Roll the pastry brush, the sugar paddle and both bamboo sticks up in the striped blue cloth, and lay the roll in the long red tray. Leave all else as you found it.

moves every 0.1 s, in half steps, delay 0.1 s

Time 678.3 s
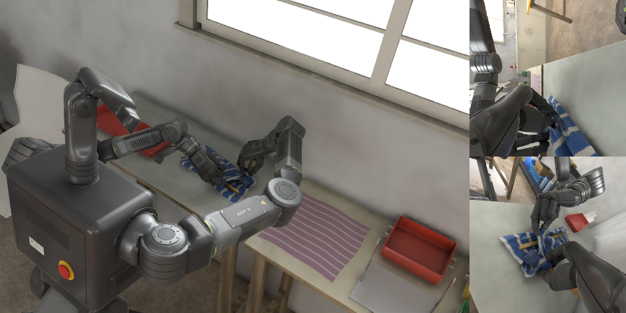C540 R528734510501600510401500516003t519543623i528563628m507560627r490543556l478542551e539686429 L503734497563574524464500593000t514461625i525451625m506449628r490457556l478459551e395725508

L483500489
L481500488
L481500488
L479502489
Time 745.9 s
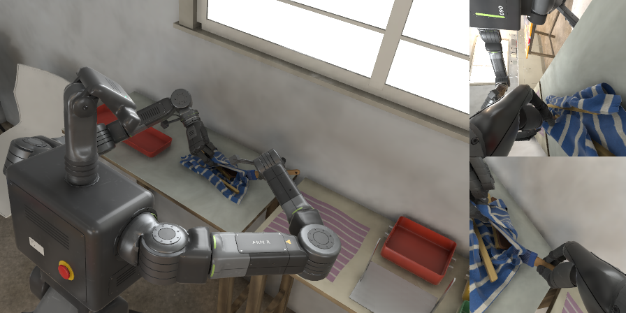C540 R541730498507599516520483597000t531547621i526559627m506548623r490543556l478542551e555685391 L494730517566575494509500600000t502441616i518470616m509442631r490457556l478459551e402713514

L484492505
R524500493 L481492506
L482492504t520479488m495526484
R511498497 L487490502
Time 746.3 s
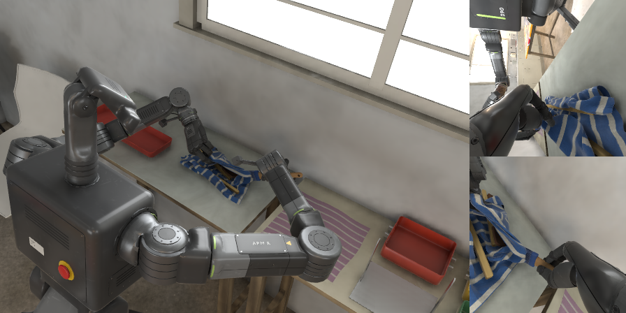C540 R543730498507598516521483596000t531548621i526559627m506549623r490543556l478542551e556685390 L493729517566575494509500600000t499440615i517470616m508448628r490457556l478459551e401713515

R512498495 L487492502
hold
hold
hold
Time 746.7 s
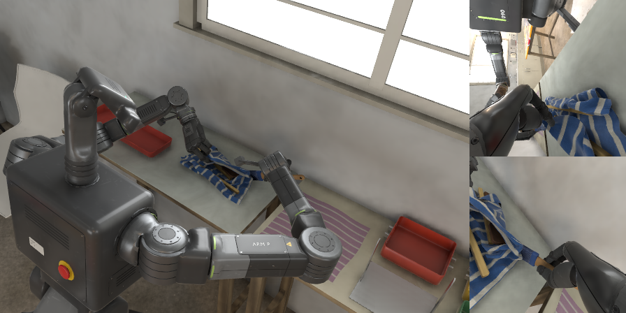C540 R544730497507598516521483596000t531548621i525559627m506548623r490543556l478542551e556685390 L492728518566575494509500600000t499440615i517470616m508448628r490457556l478459551e400713515

hold
hold
hold
hold
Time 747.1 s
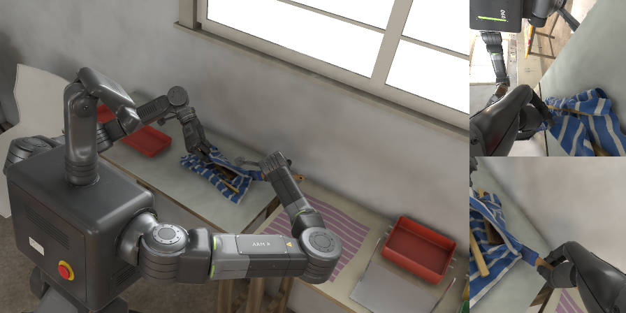C540 R544730497507598516521483596000t531548621i525559627m506548623r490543556l478542551e556685390 L492728518566575494509500600000t499440615i517470616m508448628r490457556l478459551e400713515

hold
hold
hold
hold
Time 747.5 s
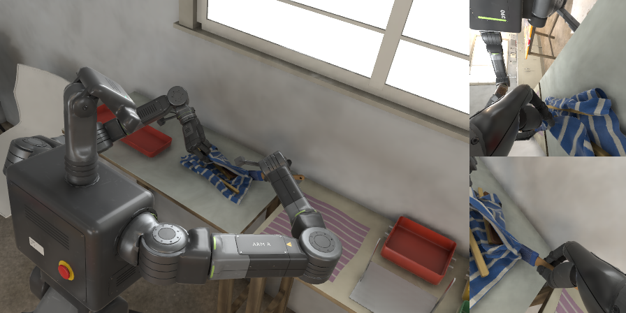C540 R544730497507598516521483596000t531548621i525559627m506547623r490543556l478542551e556685390 L492728518566575494509500600000t499440615i517470616m508448628r490457556l478459551e400713515

hold
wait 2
Rm499489492
hold
hold
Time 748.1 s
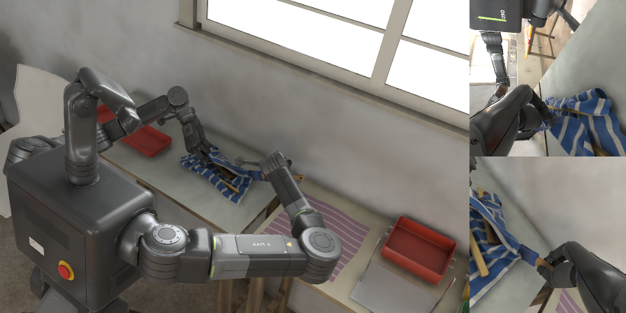C540 R544730497507598516521483596000t530548621i525559627m505547623r490543556l478542551e556685390 L492728518566575494509500600000t499440615i517470616m508448628r490457556l478459551e400713515

hold
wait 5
Ri493473487m500489494
hold
hold
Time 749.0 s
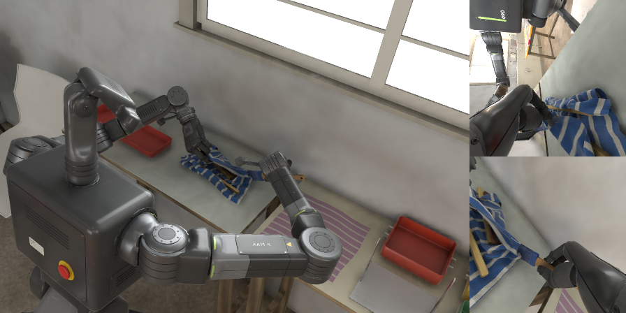C540 R544730497507598516521483596000t530548621i525559627m505547623r490543556l478542551e556685390 L492728518566575494509500600000t499440615i517470616m508448628r490457556l478459551e400713515

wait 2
R506498497
R509498496
R511498497
R513496498
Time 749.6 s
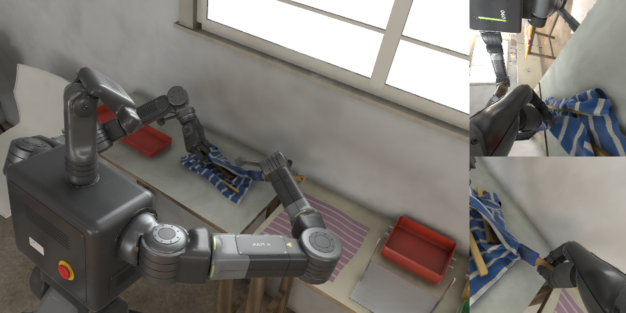C540 R545730497507598516521483596000t530548621i525559627m506548624r490543556l478542551e556685389 L492728518566575494509500600000t499440615i517470616m508448628r490457556l478459551e400713515

R513496498
R514496496
R514496496
R516496495
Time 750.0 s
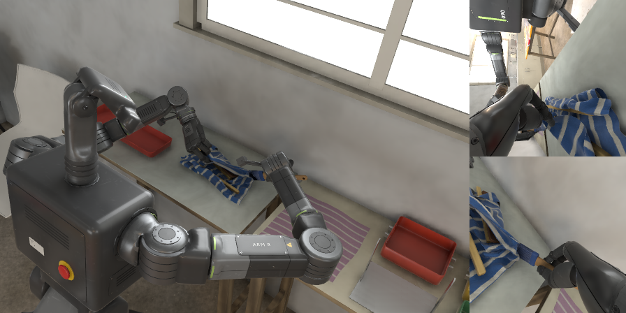C540 R546730497507598516521483596000t530548621i526559627m506548624r490543556l478542551e556685389 L492728518566575494509500600000t499440615i517470616m508448628r490457556l478459551e400713515

R516496495
R516496495
R517496493m499488491
R519498494
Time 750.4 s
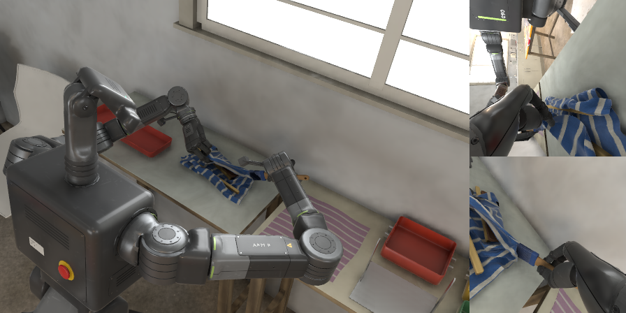C540 R547729497507598516521483596000t530548621i526559627m506548624r490543556l478542551e556685389 L492728518566575494509500600000t499440615i517470616m508448628r490457556l478459551e400713515

R519498494
R519498494
R522498493
R522498493
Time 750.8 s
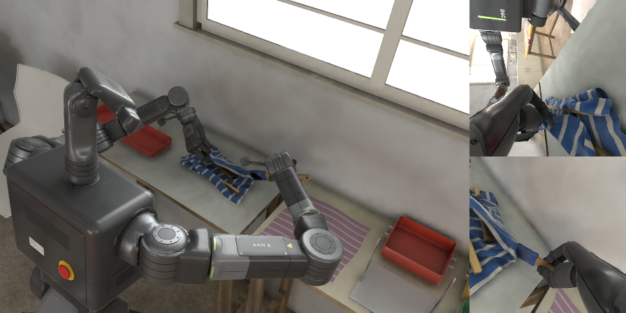C540 R548729497506598516520483596000t530548621i526559627m506549624r490543556l478542551e556685388 L492728518566575494509500600000t499440615i517470616m508448628r490457556l478459551e400713515

R522498493
R520498492
R523498492
R514498494
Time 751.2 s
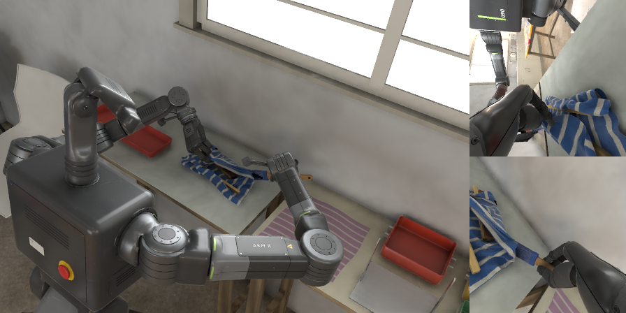C540 R550729496507598516521483596000t530548621i526559627m506547623r490543556l478542551e556684387 L492728518566575494509500600000t499440615i517470616m508448628r490457556l478459551e400713515

R501496498t492531481i493472487m500494496
hold
hold
hold
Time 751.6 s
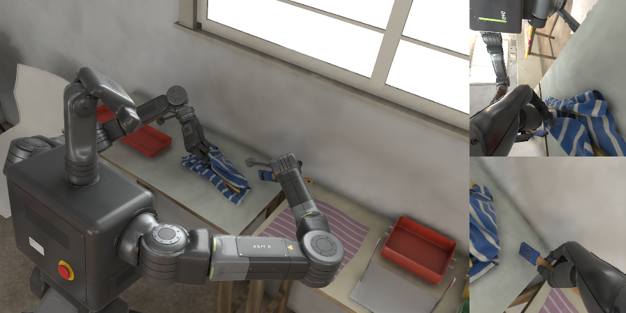C540 R552729496508598516522483596000t530548621i525559627m504543620r490543556l478542551e556684387 L491728518566575494509500600000t499440615i517470616m508448628r490457556l478459551e399713515

Rm501496498
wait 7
Rt492531480i493471486m501497498
hold
hold
Lm495525484
hold
hold
Rm501498499
hold
hold
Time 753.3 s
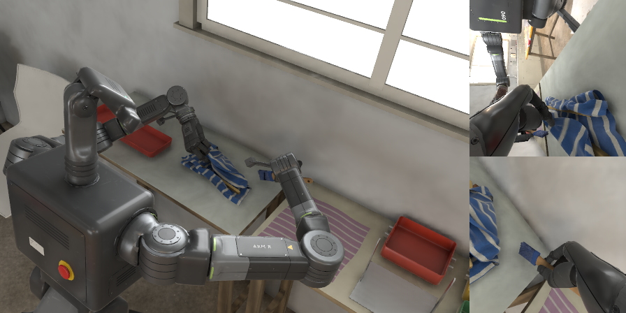C540 R552729496508598516522483596000t530549621i525559627m504544621r490543556l478542551e556684387 L491728518566575494509500600000t499440615i517470616m508448627r490457556l478459551e399713515

hold
hold
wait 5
Rt491531480m501498499
hold
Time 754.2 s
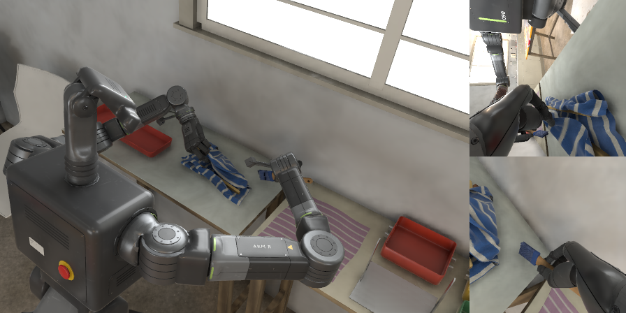C540 R552729496508598516522483596000t530549621i525559627m505544622r490543556l478542551e556684387 L491728518566575494509500600000t499440615i517470616m508448627r490457556l478459551e399713515

hold
hold
Rt491531479m500499499
hold
hold
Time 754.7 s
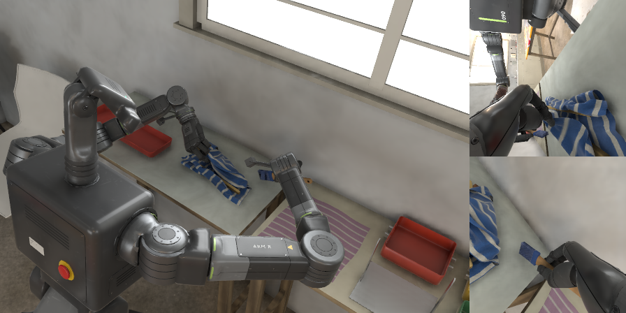C540 R552729496508598516522483596000t530549621i525559627m506545622r490543556l478542551e556684387 L491728518566575494509500600000t499440615i517470616m508448627r490457556l478459551e399713515

hold
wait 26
Rt490531480m500499500
hold
hold
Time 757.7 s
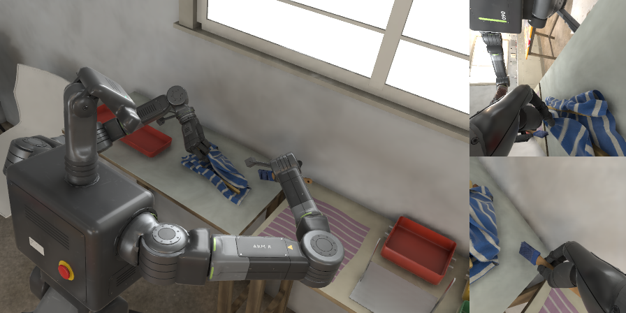C540 R552729496508598516522483596000t530549621i525560627m506546623r490543556l478542551e556684387 L491728518566575494509500600000t499440615i517470616m508449627r490457556l478459551e399713515

hold
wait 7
R495494497
R491490495
R487484491
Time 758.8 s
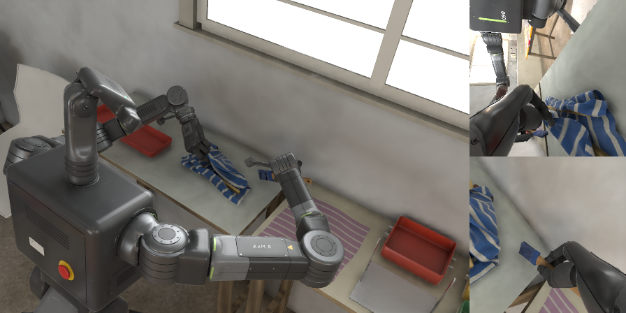C540 R552729495508598516522483596000t530549621i525560627m506546623r490543556l478542551e556684387 L491728518566575494509500600000t499440615i517470616m508449627r490457556l478459551e399713515

R480480487
R474472481e503484490
R470466480 Le498494504
R467464476
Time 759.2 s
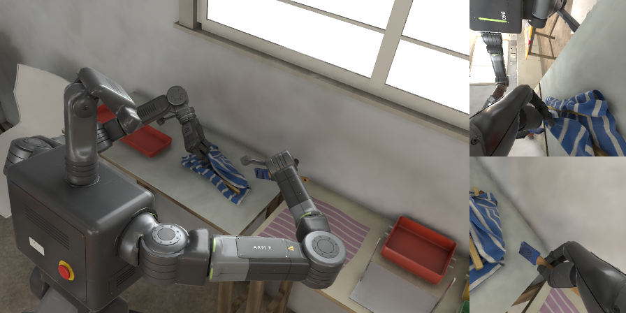C540 R548725493508598516522483596000t530549621i525560627m506546623r490543556l478542551e556683385 L491728518566575494509500600000t499440615i517470616m508449627r490457556l478459551e399713515

R463466476
R459472474 L498498499
R459478476
R457484475
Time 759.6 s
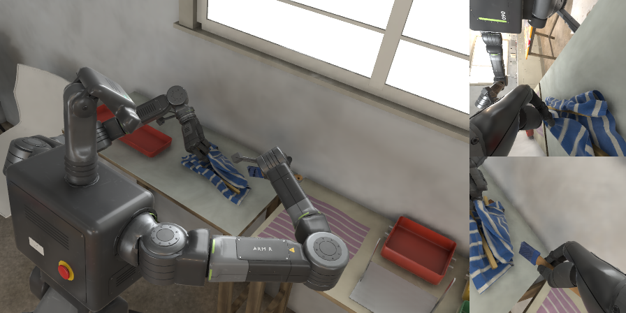C540 R541719488508598516522483596000t530549621i525560627m506546623r490543556l478542551e557680382 L491728518566575494509500600000t499440615i517470616m508449627r490457556l478459551e399712515

R455488474
R451492472
R451496472
R451498472
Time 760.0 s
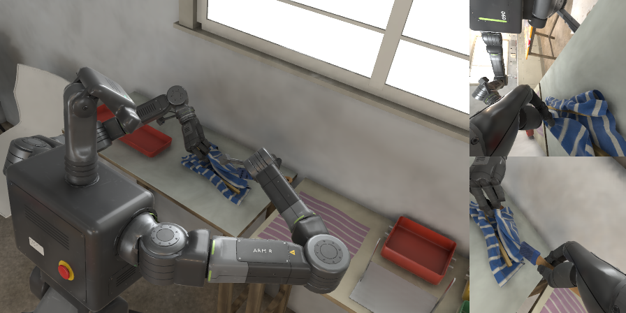C540 R532717483508598516522483596000t530549621i525560627m506546623r490543556l478542551e557679380 L491728518566575494509500600000t499440615i517470616m508449627r490457556l478459551e399712515

R451498474
R451498474
R451498472
R454496471e501494503
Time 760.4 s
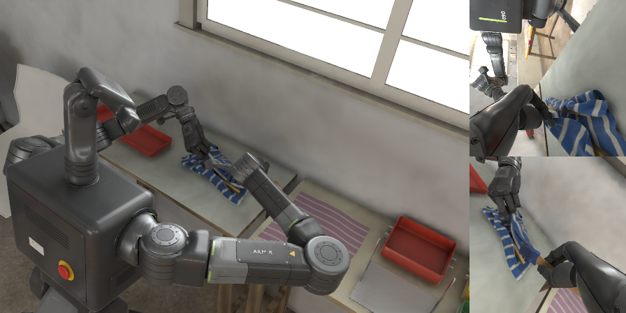C540 R523717477508598516522483596000t530549621i525560627m506546623r490543556l478542551e557680379 L491728518566575494509500600000t499440615i517470616m508449627r490457556l478459551e399712515

R453496473e501492507
R451500476
R449502482
R447506485
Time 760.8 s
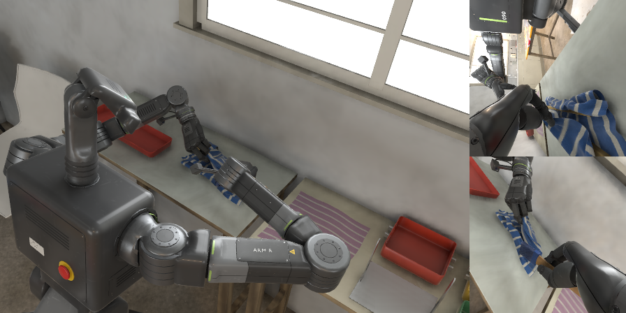C540 R514717472508598516522483596000t530549621i525560627m506546623r490543556l478542551e557679380 L491728518566575494509500600000t499440615i517470616m508449627r490457556l478459551e399712516

R448506491
R454506496
R465506497
R474504498
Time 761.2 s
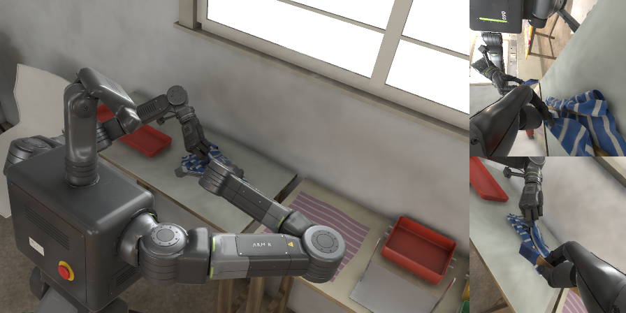C540 R505719471508598516522483596000t530549621i525560627m506546623r490543556l478542551e556681387 L491728518566575494509500600000t499440615i517470616m508449627r490457556l478459551e399712516

R481502497
hold
R496498500
hold
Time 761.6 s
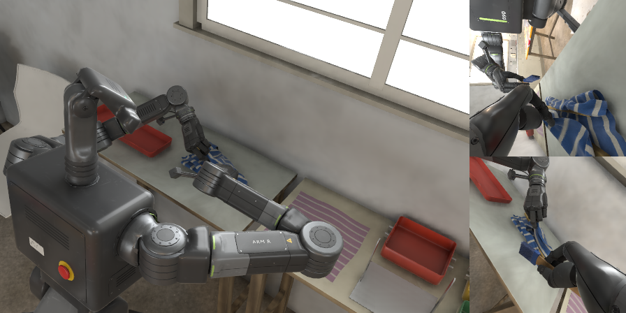C540 R502720470508598516522483596000t530549621i525560627m506546623r490543556l478542551e556682391 L491728518566575494509500600000t499440615i517470616m508449627r490457556l478459551e399712516

hold
hold
L501496498500498500500
L503496499500496500500
L505492498500494500500
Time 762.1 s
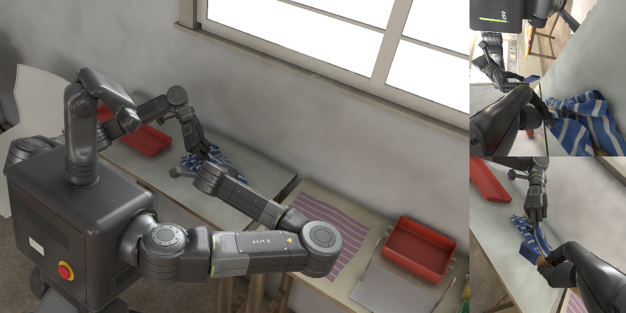C540 R502720470508598516522483596000t530549621i525560627m506546623r490543556l478542551e556682391 L491728518566575494509500600000t499440615i517470616m508449627r490457556l478459551e399712516

L507490499500490500500
L511488497500486500500
L514488496500484500500
L515486497500482500500
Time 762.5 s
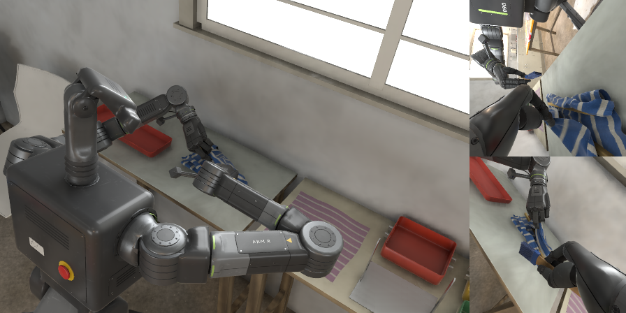C540 R502720471508598516522483596000t530549621i525560627m506546623r490543556l478542551e556682391 L493727518566575498502500600000t499440615i517470616m508449627r490457556l478459551e399713515

L517484498501480498500
L517484498500480500500
L517486498500480500500
L519486499500480500500
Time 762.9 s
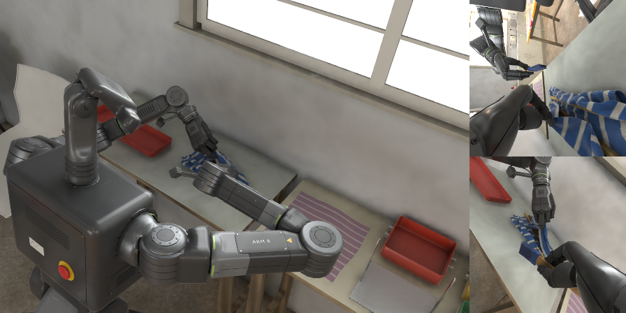C540 R502720470508598516522483596000t530549621i525560627m506546623r490543556l478542551e556682391 L497724518566575507489500599000t499440615i517470616m508449627r490457556l478459551e399713515

L519486499500480500500
L520486497500480500500
L520486497500480500500
L520486497500480500500
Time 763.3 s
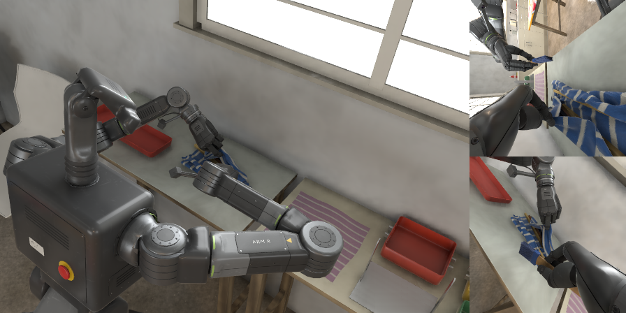C540 R502720470508598516522483596000t530549621i525560627m506546623r490543556l478542551e556682391 L501722518564575516476500597000t499440615i517470616m508449627r490457556l478459551e400713515

L522488498500480500500
L524490497501480498500
L527492496501480498500
L528492499500480500500
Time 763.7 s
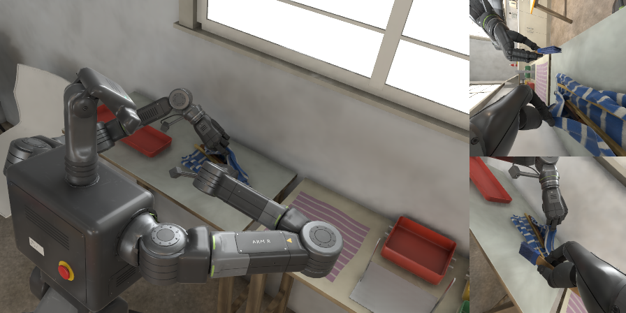C540 R502720470508598516522483596000t530549621i525560627m506546623r490543556l478542551e556682391 L506720518561576524463500593000t499440615i517470616m508449627r490457556l478459551e402712515

L531494501500482500500
L535496503500482500500
L539498503500482500500
L539498503500482500500
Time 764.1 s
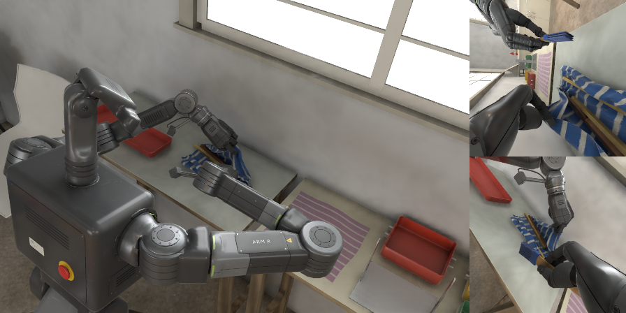C540 R502720470508598516522483596000t530549621i525560627m506546623r490543556l478542551e556682391 L512719519557576532451500587000t499440615i517470616m508449627r490457556l478459551e406712514

L540500501498482499500
L540500501500482500500
L542500502500482500500
L543500500500482500500
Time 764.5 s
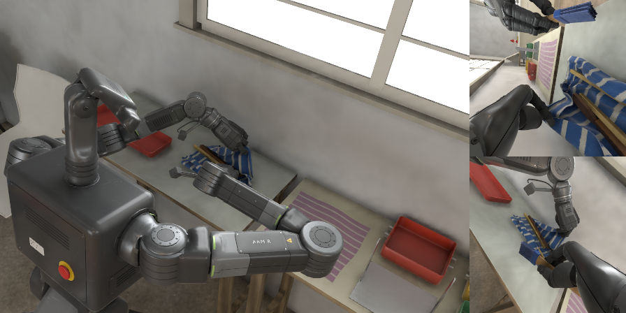C540 R502720470508598516522483596000t530549621i525560627m506546623r490543556l478542551e556682391 L520720520552576538441500581000t499440615i517470616m508449627r490457556l478459551e413710512

L543502500500482500500
L543504500501482498500
L542504502501482498500
L539506503500482500500
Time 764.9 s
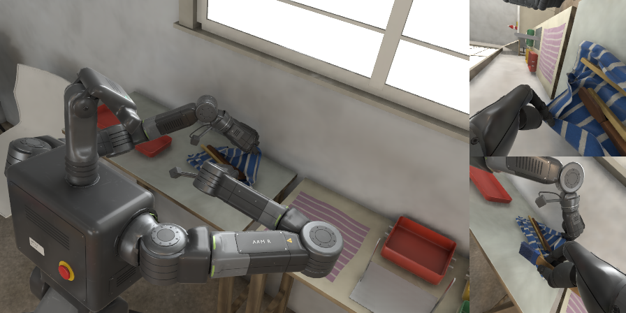C540 R502720470508598516522483596000t530549621i525560627m506546623r490543556l478542551e556682391 L529721521547576544431500573000t499440615i517470616m508449627r490457556l478459551e420708510

L539506503500484500500
L537510504
L535514507
L532516508
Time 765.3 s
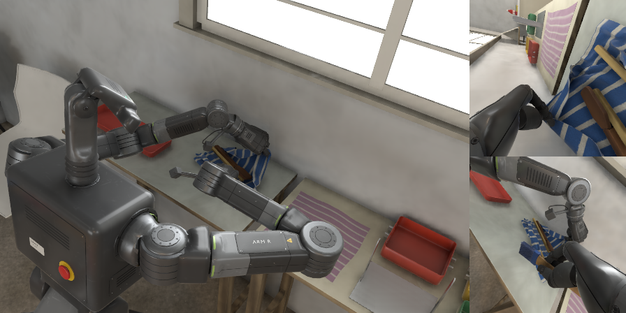C540 R502720470508598516522483596000t530549621i525560627m506546623r490543556l478542551e556682391 L537723522542577548424500566000t499440615i517470616m508449627r490457556l478459551e427706506

L532520508
L533520506e528478485
L534522504e527472487
L529522504e526470489
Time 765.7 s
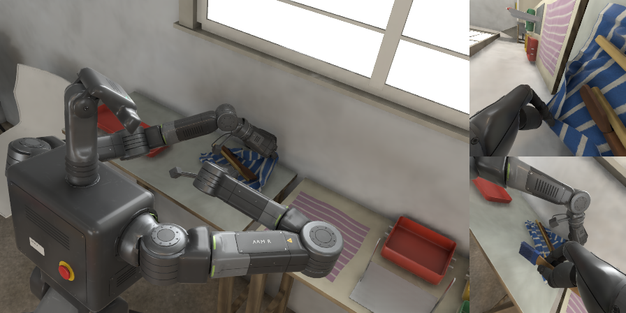C540 R502720470508598516522483596000t530549621i525560627m506546623r490543556l478542551e556682391 L544727523542577548425500566000t499440615i517470616m508449627r490457556l478459551e433704503

L523524503e523478487
L513522505e516486491
L505518503e510494494
L502514501e505498496
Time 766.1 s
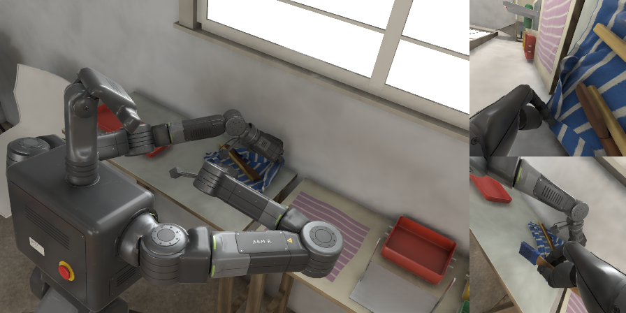C540 R502720470508598516522483596000t530549621i525560627m506546623r490543556l478542551e556682391 L550732524542577549425500566000t499440615i517470616m508449627r490457556l478459551e438699501

L501508498e504496497
Le504496497
hold
hold
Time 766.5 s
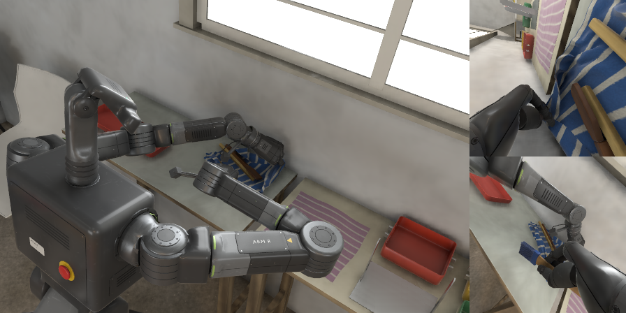C540 R502720470508598516522483596000t530549621i525560627m506546623r490543556l478542551e556682391 L551735525542576549425500566000t499440615i517470616m508449627r490457556l478459551e438698501

L496498498
Rt490530480i493472486m499498498
hold
hold
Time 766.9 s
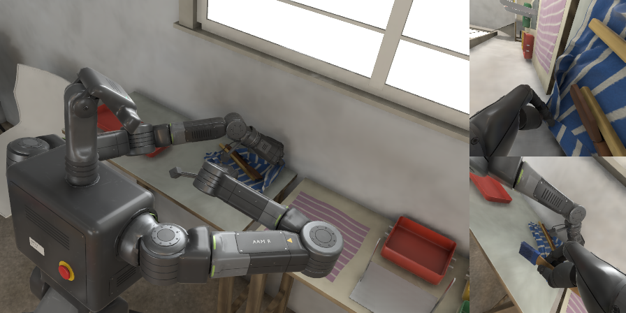C540 R502720470508598516522483596000t530549621i525560627m506546623r490543556l478542551e556682391 L550735525542577549425500566000t499440615i517470616m508449627r490457556l478459551e438698501

Ri493473488m500499500 L496496500
hold
hold
Rt490529481i492471487m500496498 L496498498
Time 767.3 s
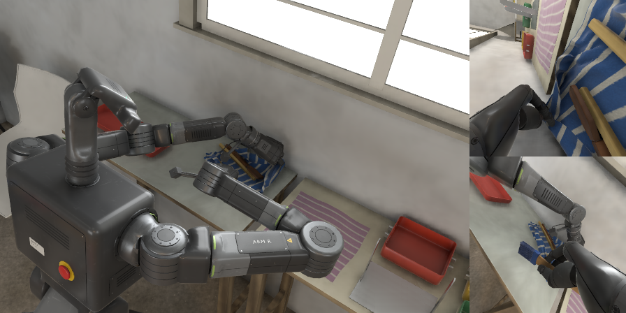C540 R502720470508598516522483596000t530549620i525560627m505547624r490543556l478542551e556682391 L550735525542576549425500566000t499440615i517470616m508449627r490457556l478459551e438699501

hold
hold
hold
Lt518484492i501496502m496520488
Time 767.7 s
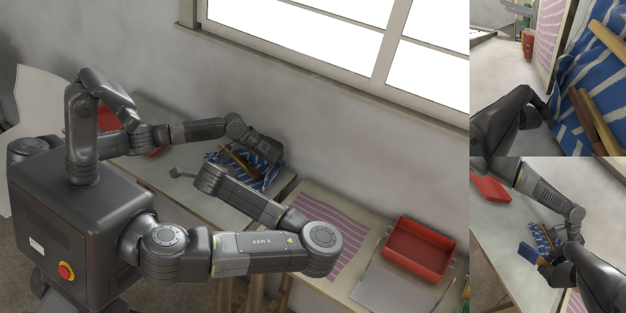C540 R502720470508598516522483596000t530549621i526560627m505547624r490543556l478542551e556682391 L550735525542577549425500566000t499440615i517470616m508449627r490457556l478459551e438699501

Lt514504502i506480509m498501496r500500503l500501501
Lt511532509i507461510m499482499r500501504l501502506
Lt515544510i505457507m500472500r500502505l501502508
Lt517548509i501470501m498472499r500501504
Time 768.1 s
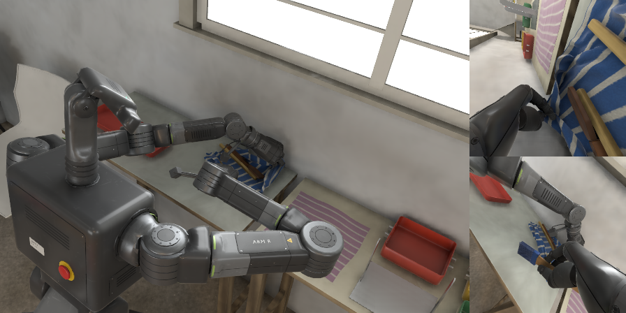C540 R502720470508598516522483596000t530549621i526560627m505547624r490543556l478542551e556682391 L550735525542577549425500566000t499443615i523451624m507446625r490458559l478460553e438699501

Lt513535501i498477498m498483499l500500503
Lt504510499i499493499m499496499r500500502
Lt499498500i500499500r500500502
Li501504501m501503501r500500502
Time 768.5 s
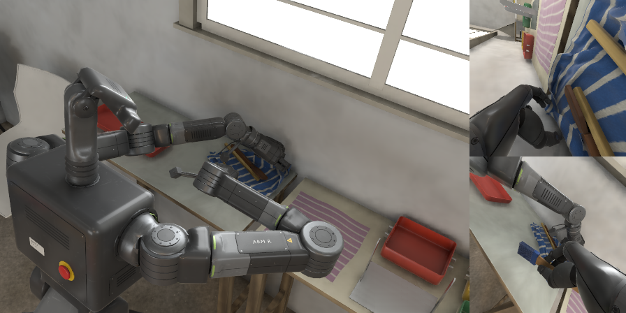C540 R502720470508598516522483596000t530549621i526560627m505547624r490543556l478542551e556682391 L550735525542577549425500566060t519492624i523417624m506418625r490459563l479461559e438699501

Lr500500502
Lt499498500
Lr500501501
hold
